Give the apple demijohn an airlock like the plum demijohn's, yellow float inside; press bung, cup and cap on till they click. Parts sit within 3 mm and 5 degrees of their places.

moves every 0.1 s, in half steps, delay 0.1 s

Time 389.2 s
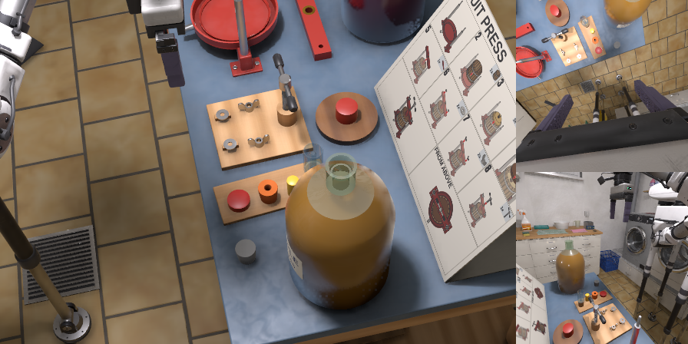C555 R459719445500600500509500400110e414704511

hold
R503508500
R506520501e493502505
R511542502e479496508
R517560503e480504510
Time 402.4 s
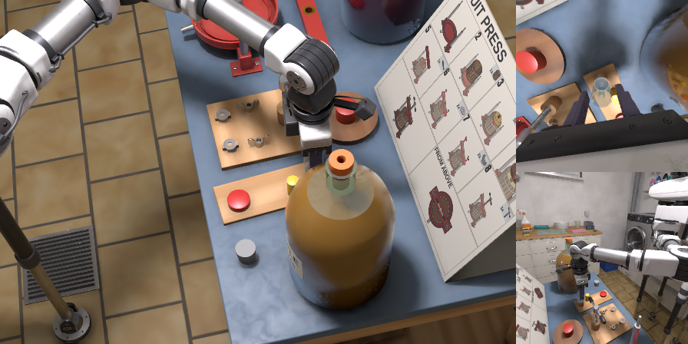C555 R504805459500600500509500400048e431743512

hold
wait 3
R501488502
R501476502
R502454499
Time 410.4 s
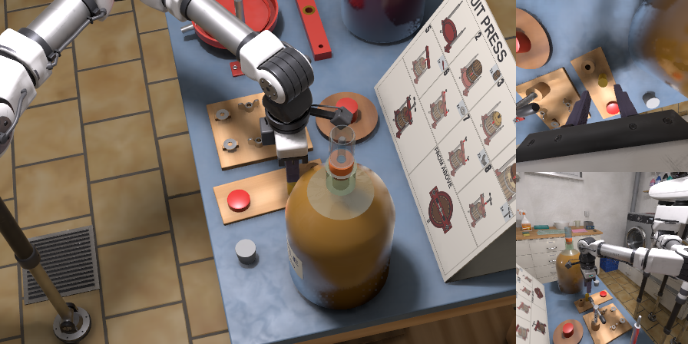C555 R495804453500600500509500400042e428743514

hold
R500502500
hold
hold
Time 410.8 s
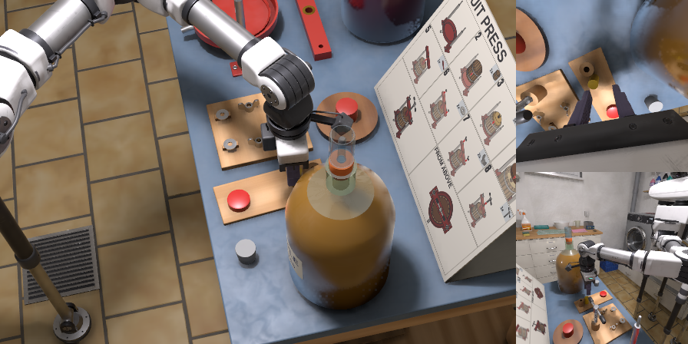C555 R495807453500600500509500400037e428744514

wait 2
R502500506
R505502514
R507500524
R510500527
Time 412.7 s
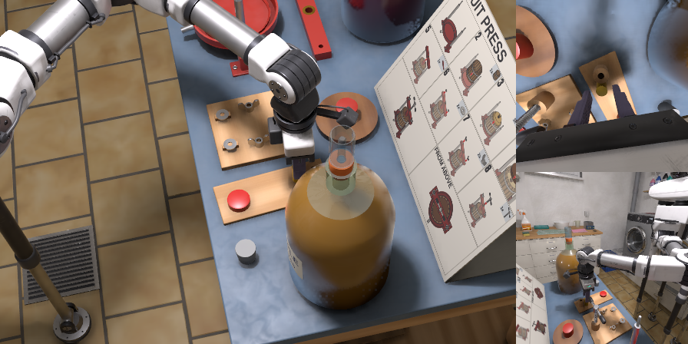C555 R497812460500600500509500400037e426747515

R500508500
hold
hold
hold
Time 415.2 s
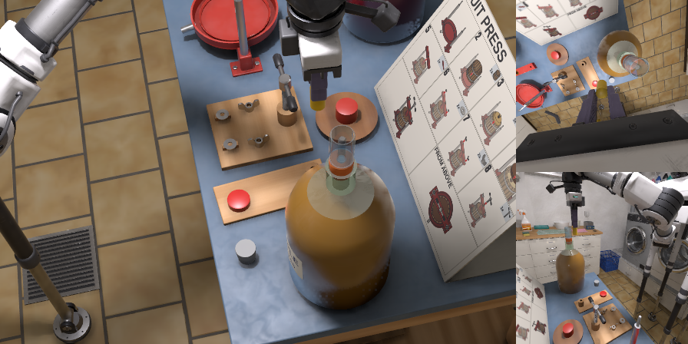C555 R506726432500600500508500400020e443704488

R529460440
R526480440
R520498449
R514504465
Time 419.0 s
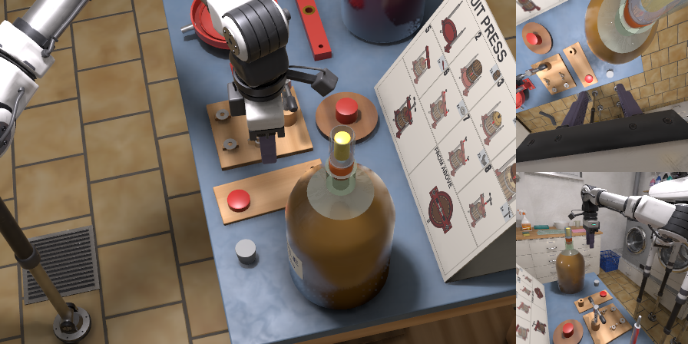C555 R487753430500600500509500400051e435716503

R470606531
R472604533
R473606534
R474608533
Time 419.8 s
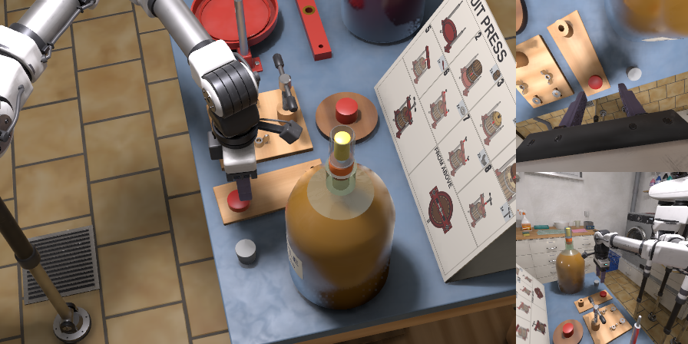C555 R475800444501600500509500400057e422739517

R484556519
R489536513
R495518506
hold
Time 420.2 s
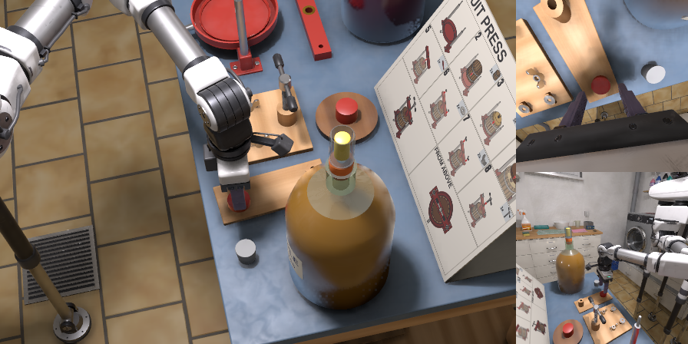C555 R472812448501600500509500400057e417745519

hold
hold
R498508501
R497518500
R497528500
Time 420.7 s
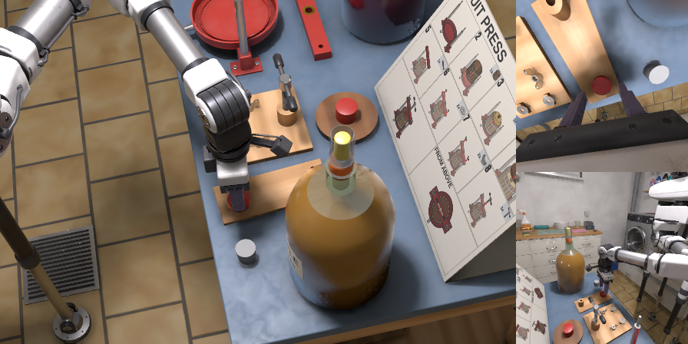C555 R471814448501600500509500400057e417745520

R500534500
R500530500
R500522500500500500460
R500514500500500500460
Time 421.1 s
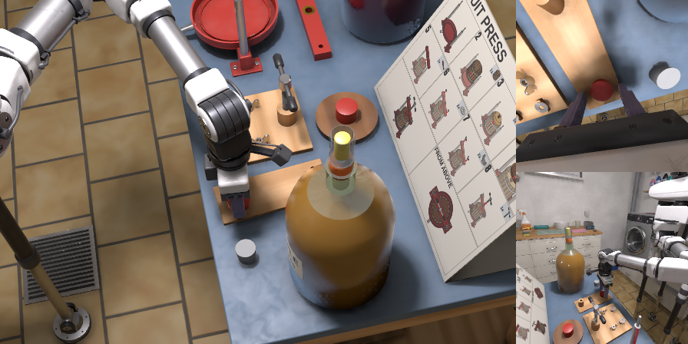C555 R471819448501600500509500400057e417748519

R500510500500500500460
hold
hold
R500498500500500500460
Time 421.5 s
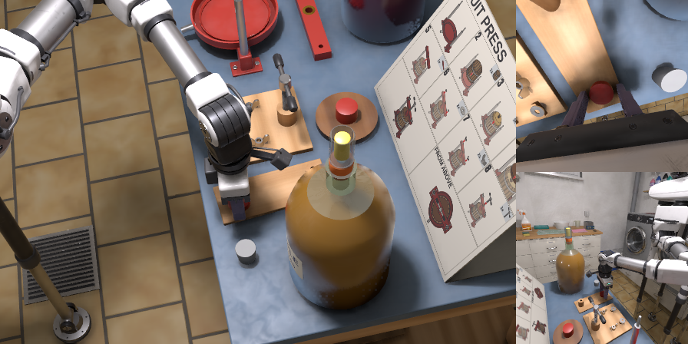C555 R471822448500600500509500400052e417749519

R500500500500500500490
R500500500500500500490
R500500500500500500490
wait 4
R500488500
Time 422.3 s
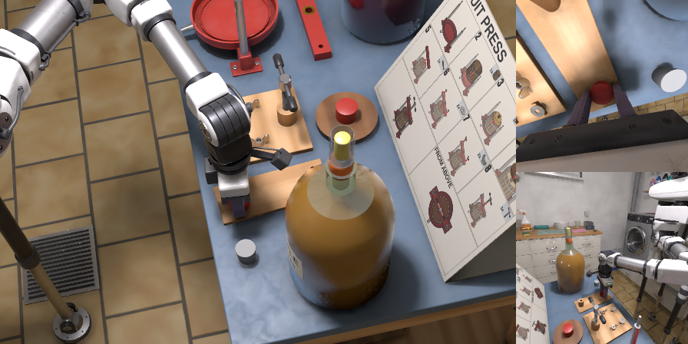C555 R471822448500600500509500400039e417749519

R500474500
R503454498
R508436497
R516416491
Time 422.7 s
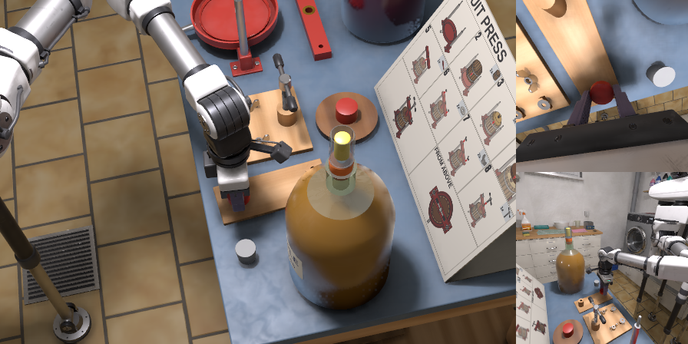C555 R471815448501600500509500400039e417746519

R521404485
R525398480
R526398479
R526398479
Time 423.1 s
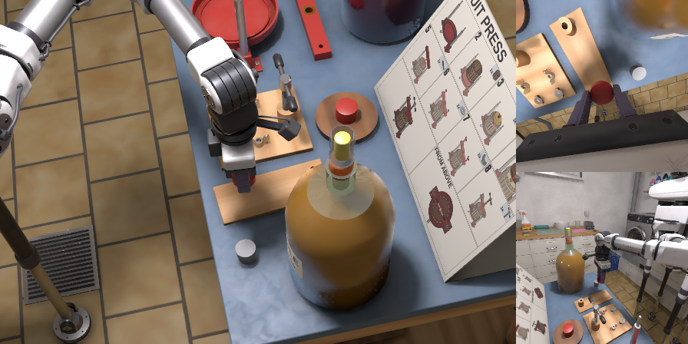C555 R475798445501600500509500400039e420736517

R529398479
R532396480
R532396480
R531396478
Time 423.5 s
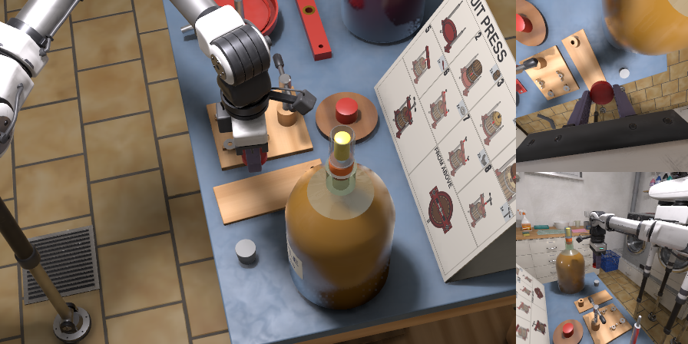C555 R482775440501600500508500400039e426726513

R531398478
R534398476
R536400472
R535400470
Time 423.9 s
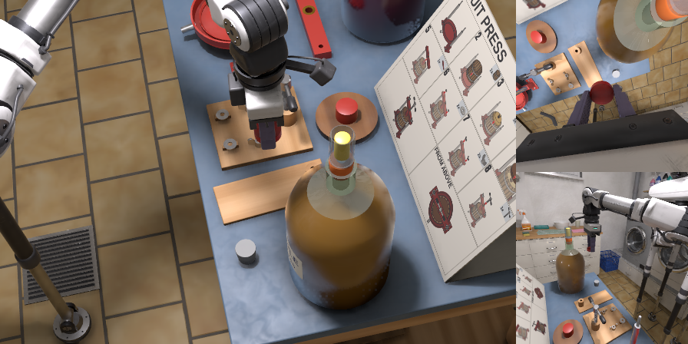C555 R488754436500600500509500400039e432716506

R535400470
R540404466
R548412461
R555432456
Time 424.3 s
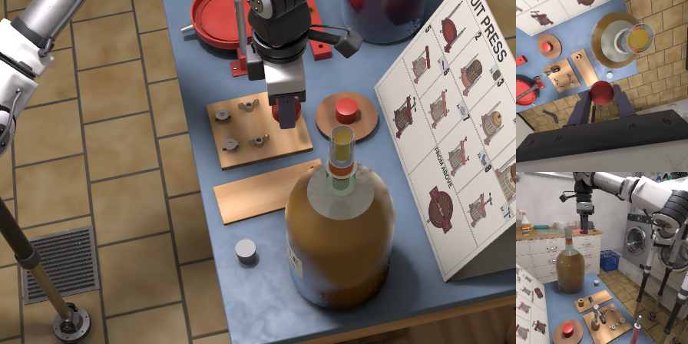C555 R496734429500600500508500400039e438706495

R558452454
R556476455
R554494459
R544506469
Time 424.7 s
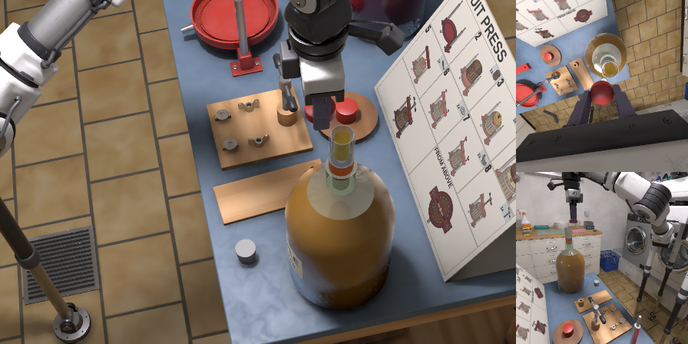C555 R507725420500600500508500400039e447701480

R531508478
R513506488
hold
hold
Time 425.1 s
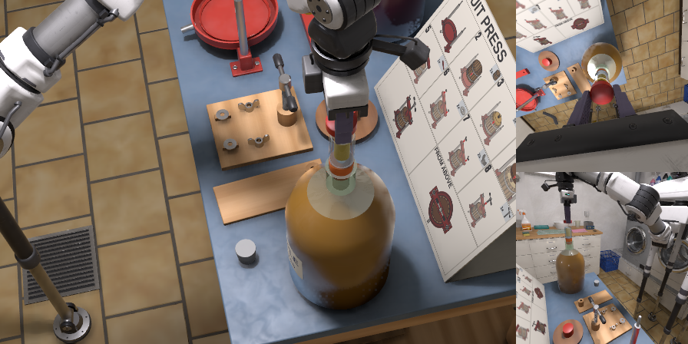C555 R512726416500600500509500400039e451701473

hold
R501508502
R502518503
R502524503
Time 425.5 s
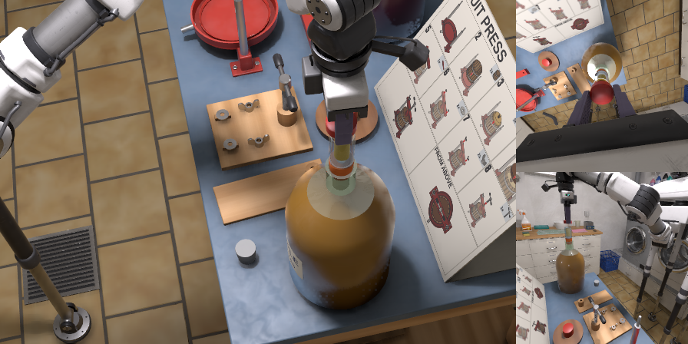C555 R512726416501600500508500400039e451702473

R501526502
R500524500
R500524500
R500522500
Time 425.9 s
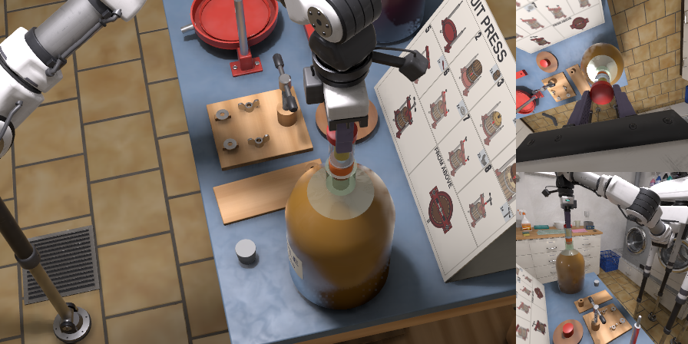C555 R512731416501600500509500400039e451704475

R500520500
R501516502
R501514502
R501508502
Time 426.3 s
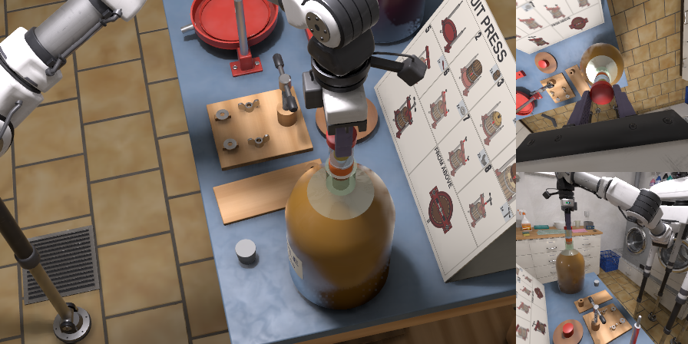C555 R512734416501600500508500400039e452705476

R501502502
R501496502
R501494502
hold
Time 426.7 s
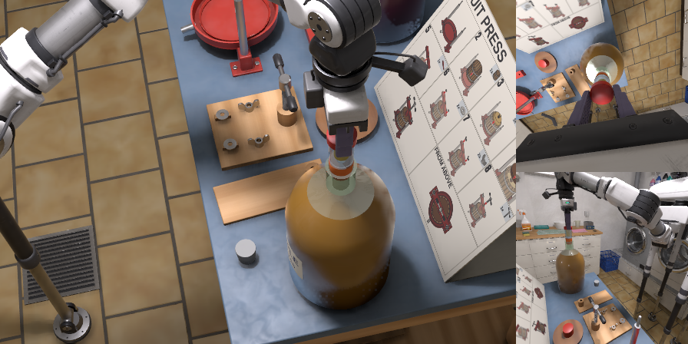C555 R512734416500600500509500400039e452705476

hold
R500498500
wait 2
R500492500
R500484500
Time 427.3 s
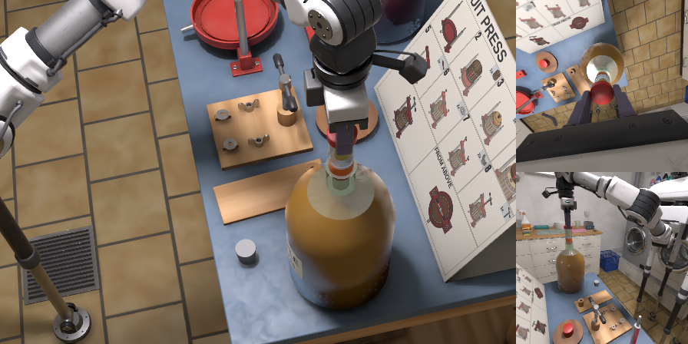C555 R513733416500600500509500400039e452705476

R500474500
R500468500
R500470500
R500478500
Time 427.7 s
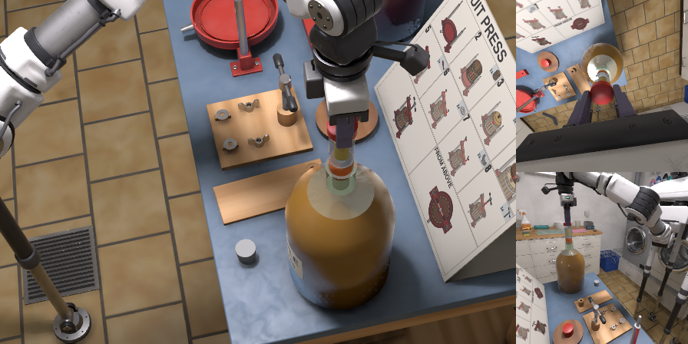C555 R513729416500600500509500400039e451703474

R500488500
hold
hold
hold
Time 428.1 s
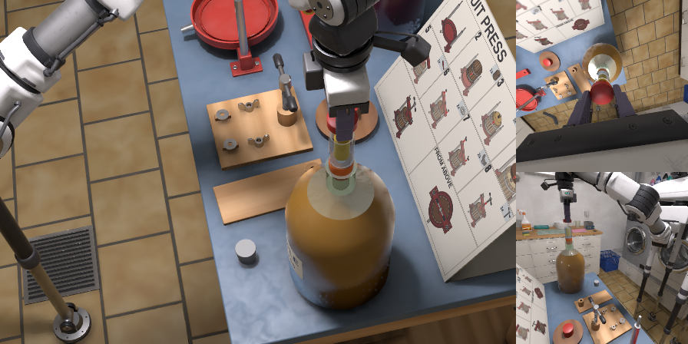C555 R512725416500600500509500400039e451701473

R500512500
R499522498
R498532501
R498532501
R498528501
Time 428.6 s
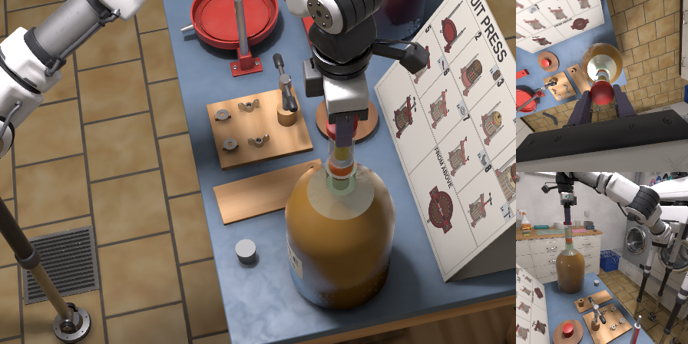C555 R512728416501600500508500400039e451703474

R499522498
R500522500
R500522500
R500520500
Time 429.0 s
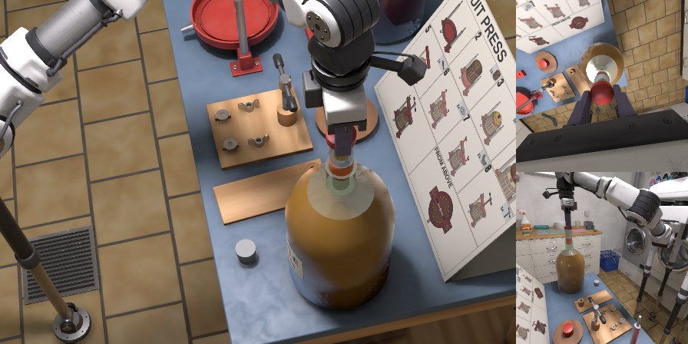C555 R512733416501600500508500400039e452705476

hold
R503512500
R503502500
R503496500
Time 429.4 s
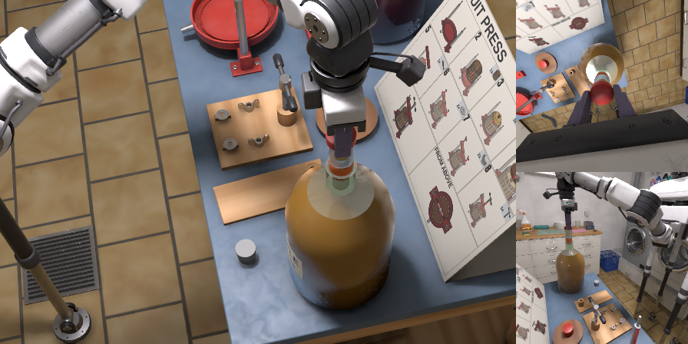C555 R512734416501600500509500400039e452705476

R501494502
R500492500
hold
R500498500
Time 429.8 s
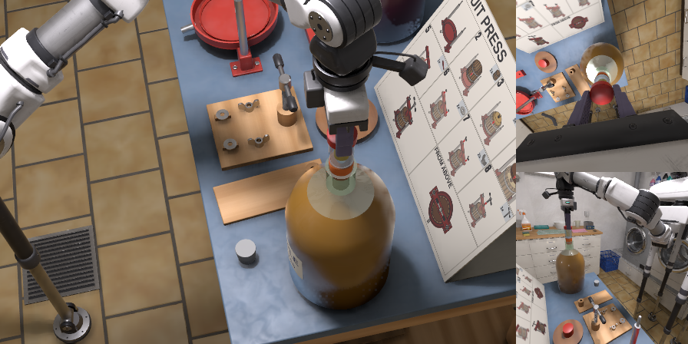C555 R512733416500600500509500400039e452705476

hold
hold
R500494500
R500486500
R500476500
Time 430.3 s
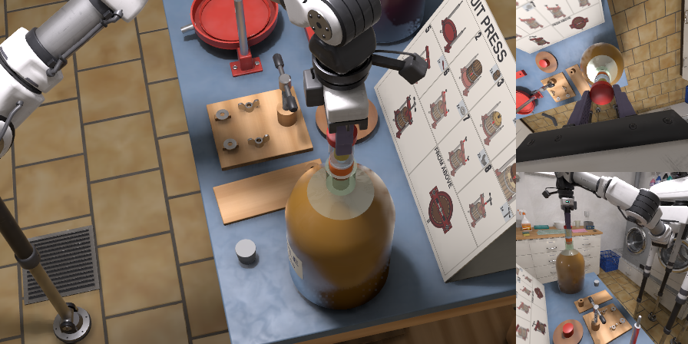C555 R512732416500600500509500400039e452705476

R498472501
R498474501
R498480501
R500488500
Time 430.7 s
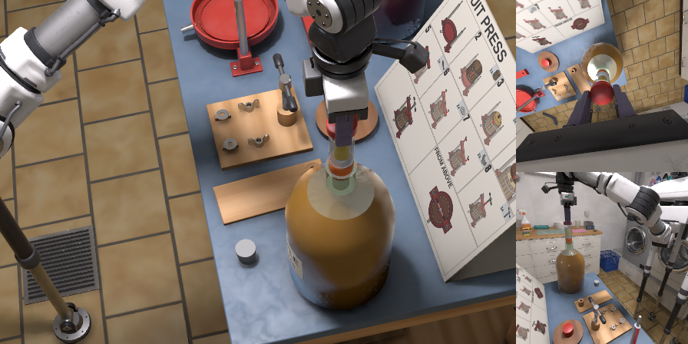C555 R512727416501600500508500400039e451703474

hold
hold
hold
R502512499
R502522499
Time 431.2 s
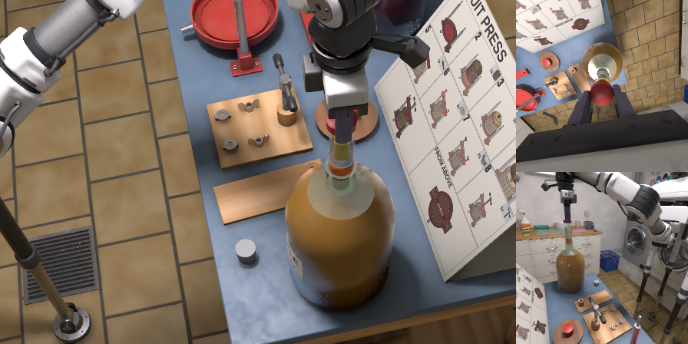C555 R512726416500600500509500400039e451702473

R502530499
R500530500
R499528498
R500524500
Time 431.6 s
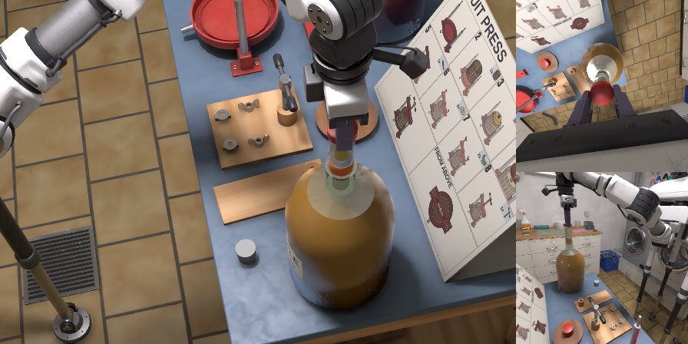C555 R512731416500600500509500400039e452704475

R500520500
R500520500
R502520499
hold
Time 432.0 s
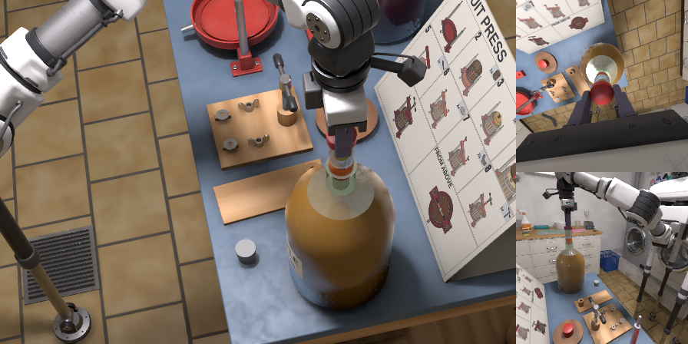C555 R512734416501600500509500400039e452706476

R502514499
R502506499
R502502499
R502498499e498492497
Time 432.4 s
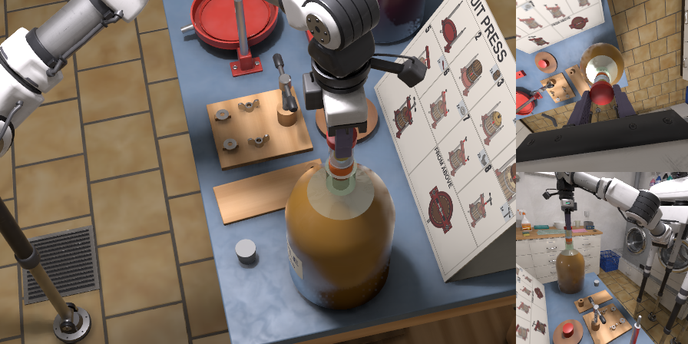C555 R512734416501600500509500400039e452706476

hold
hold
R500498500500500500521
hold
hold
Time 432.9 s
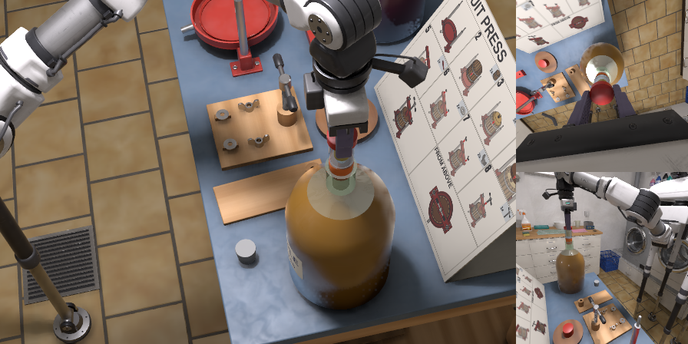C555 R512734416500600500509500400039e452705476

hold
hold
hold
R500498500
R500488500
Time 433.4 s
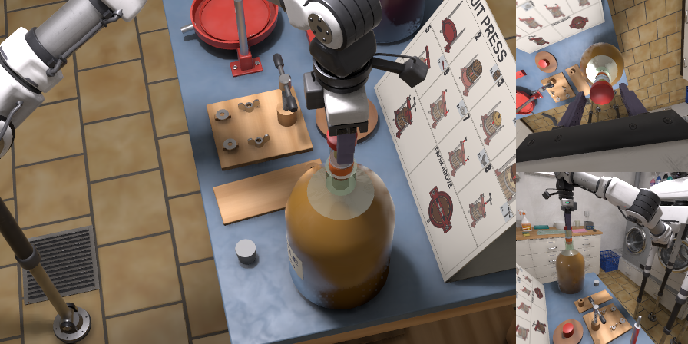C555 R512734416500600500509500400060e452705476

R497474500
R486460498
R472452498
R450456496
